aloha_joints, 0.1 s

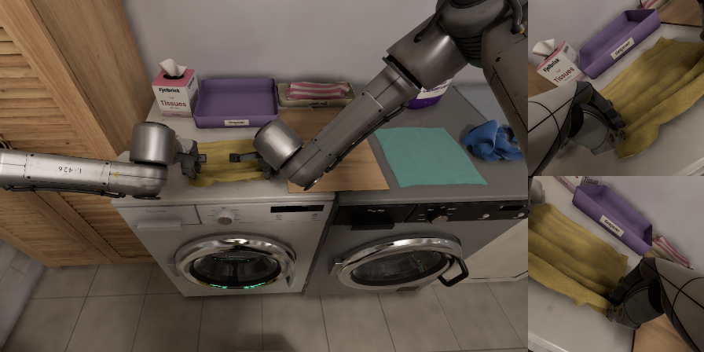R joints 104 30 -127 115 40 -55 132, 609 -8 16, -1 -1 -100, 100 1 -1, 0, tips 18 44 134, 25 58 135, 6 57 135, -11 55 131. L joints 66 62 -90 124 30 -66 95, 607 198 16, 0 0 -100, -100 0 0, 0, tips 18 -46 132, 25 -60 135, 6 -60 135, -11 -57 131. Torso joints 705. Base. Head 0 49. Camera 132 1 550, 66 0 -75, 0 -100 0
[1.153, 1.089, -1.575, 2.160, 0.517, -1.160, 1.657, 0.00, 0.018, -0.046, 0.132, 0.025, -0.060, 0.135, 0.006, -0.060, 0.135, -0.011, -0.057, 0.131, 1.821, 0.530, -2.213, 2.002, 0.695, -0.951, 2.312, 0.00, 0.018, 0.044, 0.134, 0.025, 0.058, 0.135, 0.006, 0.057, 0.135, -0.011, 0.055, 0.131, 0.705, 0.000, 0.000, 0.000, 0.000, 0.851]

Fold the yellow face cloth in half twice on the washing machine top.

[1.141, 1.085, -1.573, 2.143, 0.486, -1.149, 1.663, 0.11, 0.016, -0.036, 0.134, 0.025, -0.064, 0.135, 0.006, -0.065, 0.136, -0.011, -0.064, 0.131, 1.813, 0.526, -2.214, 1.983, 0.690, -0.948, 2.306, 0.08, 0.017, 0.039, 0.134, 0.025, 0.063, 0.135, 0.006, 0.063, 0.135, -0.011, 0.062, 0.131, 0.704, 0.000, 0.000, 0.000, 0.001, 0.852]
